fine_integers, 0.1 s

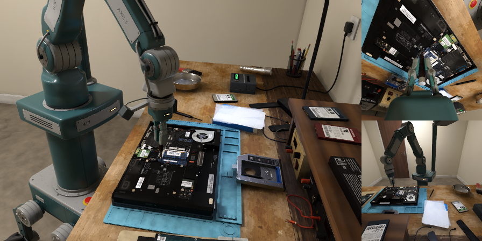R 476 -76 123, 0 0 -100, -93 36 0, 9. Camera 847 -595 540, -45 75 -49, 85 53 3
47603,-7558,12306,17750,-25871,44,932

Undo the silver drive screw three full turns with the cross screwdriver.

47428,-7425,12360,11977,-28982,30,6
